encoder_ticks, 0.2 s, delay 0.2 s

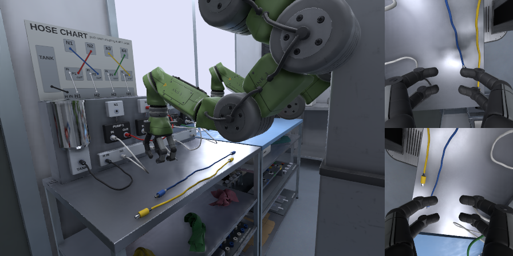R joints -10 -49 80 92 110 155 101, 378 -163 988, 14 -4 -99, 93 35 12, 36, tips 19 -26 130, 18 26 131, -18 26 131, -18 -26 131. L joints -6 -53 85 81 53 -141 47, 379 175 948, 7 2 -100, -97 22 -7, 37, tips 19 26 130, 18 -26 131, -18 -26 131, -18 26 130. Torso joints 749. Base. Camera -105 571 1163, 63 -75 -18, -77 -64 -5
1940,1489,2963,3094,3297,3816,3192,36,19,-26,130,18,26,131,-18,26,131,-18,-26,131,1983,1448,3020,2965,2648,447,2579,37,19,26,130,18,-26,131,-18,-26,131,-18,26,130,749,0,0,2048

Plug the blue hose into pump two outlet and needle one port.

2065,1462,2914,3056,3393,3739,3384,36,19,-26,131,18,26,131,-18,26,131,-18,-26,131,1984,1415,2979,2977,2633,479,2721,37,19,26,130,18,-26,130,-18,-26,131,-18,26,130,745,0,0,2048
